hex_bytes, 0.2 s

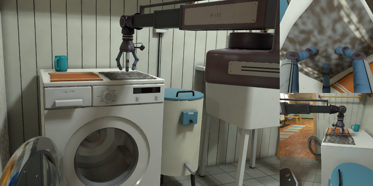R -66 160 1551, 0 100 0, -83 0 -55, 60, tips 0 -38 146, 32 19 147, -32 19 147. Camera 1052, 1 19 98, 100 -3 0

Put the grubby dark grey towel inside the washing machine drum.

8007FF81880080080093B800800800800800800800800800
